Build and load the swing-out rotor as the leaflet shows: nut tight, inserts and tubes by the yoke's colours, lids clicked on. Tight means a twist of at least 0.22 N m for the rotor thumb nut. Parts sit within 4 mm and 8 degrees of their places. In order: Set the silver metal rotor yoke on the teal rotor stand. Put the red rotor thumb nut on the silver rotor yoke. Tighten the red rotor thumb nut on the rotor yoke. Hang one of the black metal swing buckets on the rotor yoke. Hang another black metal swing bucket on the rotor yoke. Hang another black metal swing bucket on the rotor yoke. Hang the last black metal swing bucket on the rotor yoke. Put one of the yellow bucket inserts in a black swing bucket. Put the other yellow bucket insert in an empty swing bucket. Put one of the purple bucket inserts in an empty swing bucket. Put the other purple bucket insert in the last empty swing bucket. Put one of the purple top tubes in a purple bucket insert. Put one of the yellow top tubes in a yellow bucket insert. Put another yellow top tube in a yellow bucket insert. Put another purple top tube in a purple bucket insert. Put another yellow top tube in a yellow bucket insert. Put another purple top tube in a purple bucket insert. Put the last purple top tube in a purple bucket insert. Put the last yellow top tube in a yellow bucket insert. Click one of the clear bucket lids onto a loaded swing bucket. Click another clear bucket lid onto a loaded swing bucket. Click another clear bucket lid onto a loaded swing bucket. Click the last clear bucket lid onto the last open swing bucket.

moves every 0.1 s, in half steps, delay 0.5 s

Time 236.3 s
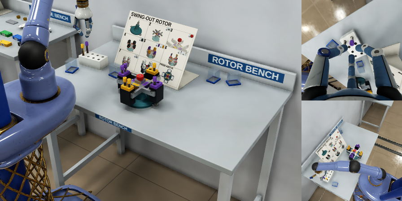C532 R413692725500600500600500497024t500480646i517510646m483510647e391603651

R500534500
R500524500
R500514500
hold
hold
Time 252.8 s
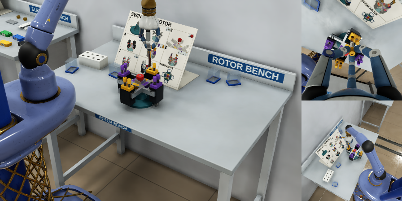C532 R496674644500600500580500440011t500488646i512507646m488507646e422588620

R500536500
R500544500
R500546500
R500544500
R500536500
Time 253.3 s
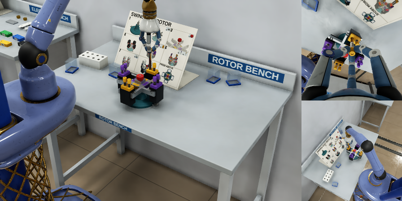C532 R496680644500600500580500440011t500488646i512507646m488507646e423589621

R500528498t500506497i491495495m508495496
R500520500t500502499i497498499m503498499
R500512500t500499500i501500500m499500500
Rt500499500i501501500m499501500
Rt500498500i501501500m498501500
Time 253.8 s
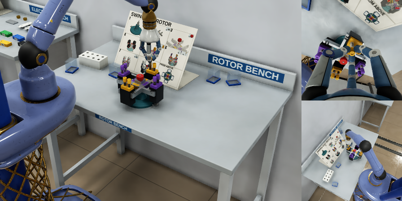C532 R496691644500600499580499441011t500488646i512507646m488507646e426592624

R500500500t500498500i502501500m498501500
Rt500496500i503502500m497502500
Rt500496500
hold
R500496500
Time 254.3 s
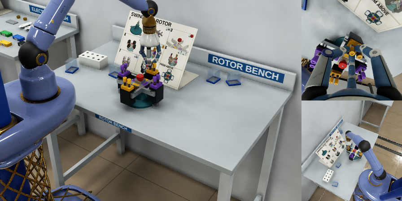C532 R496694644501600500580499440015t500485647i514508647m486508647e427593624

R500484500t500499500m499500500
R493470504500496500500t500496500i503502500m497502500
R478460519500486500500t500491500i508504500m492504500
R459464536500476500500t500486500i512507500m488507500
R440494552500464500500t500484500i515508500m485508500
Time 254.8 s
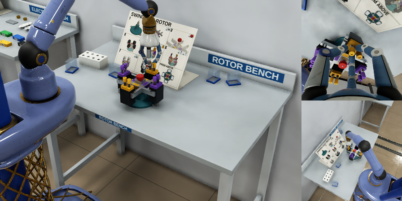C532 R497694644501600500580499441023t500481647i517510647m483510647e427593624

R428522563500456502500t500488500
R425534566500454502500m493504500
R426536564500454500500
R426536564500454500500i501501500
R426538564500454500500
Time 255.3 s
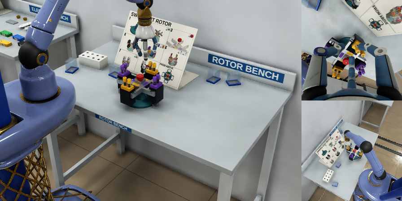C532 R488688652501600500590499456048t500467647i528516647m473516647e420589623

R425538566500454502500
R430534563500456502500
R440530552500462500500
R452524540502470500500
R469514525502480500500
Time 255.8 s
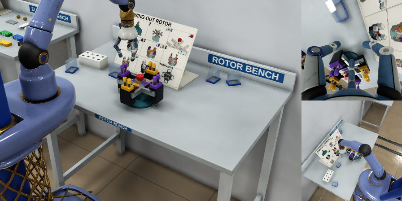C532 R470696668501600500600499495063t500460647i534520647m466520647e415589627

R481508517500490500500
R494504508500496502500
hold
hold
hold
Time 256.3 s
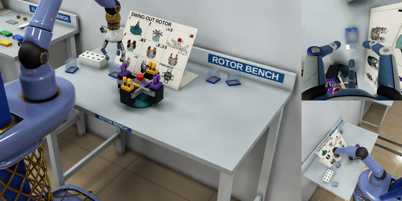C532 R453705682500600500595500530063t500460647i534520647m466520647e411591634

hold
R501508496
R505518493
R508532492
R508542492
R505542495
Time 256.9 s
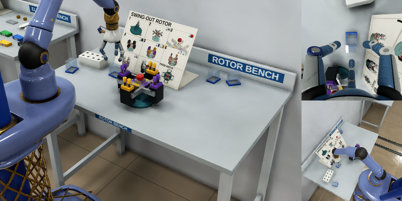C532 R452706684500600500594500533063t500460647i534520647m466520647e411592635

R502536498
R500524498
R500514500
hold
R500502500
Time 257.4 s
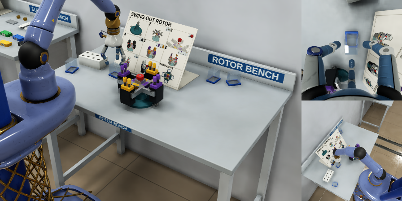C532 R454714682500600500594500533063t500460647i534520647m466520647e414596638

hold
hold
Rt500503500i497499500m503498500
Rt500505500i495497500m505497500
Rt500505500
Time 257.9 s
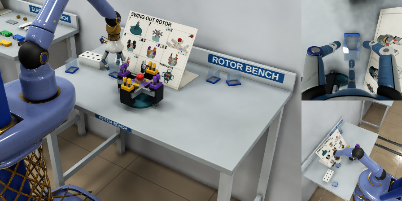C532 R454719682500600500594500533063t500460647i534520647m466520647e415598639

Rt500505500i495497500m505497500
Rt500505500i495497500m505497500
Rt500505500i495497500m505497500
Rt500505500i495497500m505497500
Rt500504499i495497498m505497498
Rt500510497i487493495m513493495
Rt500516494i480488491m520489491
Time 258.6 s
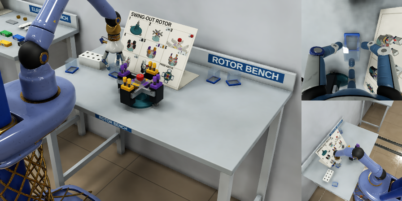C532 R454719682500600500594500533050t500467647i529517647m471517647e415598639

Rt500517493i479488490m521488490
hold
Rm519489491
Rt500515494
hold
R500496500
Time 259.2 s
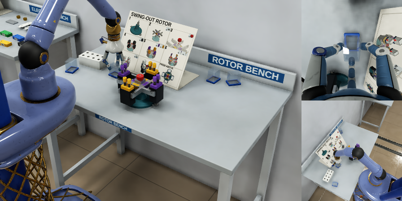C532 R454719682500600500594500533043t500470647i526515646m475515646e415598639

R500486500
R500470500
R500442498
R501416494500504500500
R505406478500516500500
R511404465500528500500
R517410447498544500500
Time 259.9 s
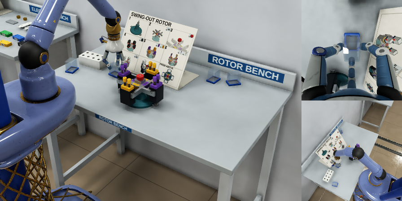C532 R454717682500600500594500533042t500471646i525515646m475514646e415597639

R519422430498556500500i481487491
R522434417498566502500
R527444410498574502500
R529454409498576500500
R526460408498578500500
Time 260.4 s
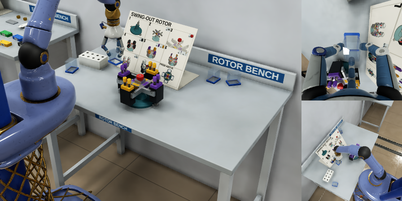C532 R455693676500600501598499518042t500471646i525515646m475514646e407584625

R525470412498578500500
R522482423498574500500
R518500445498566500500
R512514462500554500500
R506520480500538500500
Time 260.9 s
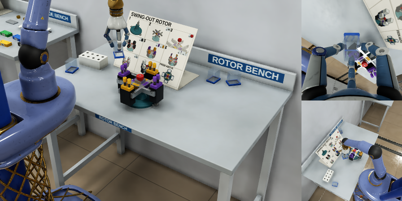C532 R461678656500600501592500461042t500471646i526515646m475514646e403578612

R502518491498522500500
R502510498498510500500
hold
hold
hold
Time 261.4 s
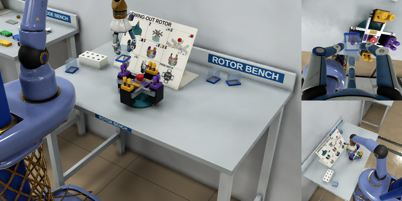C532 R466676637500600501546501411042t500471646i526515646m475514646e401575605

Ri481486491m519490492
hold
hold
R498510500502500498500
R498524500
R498538500
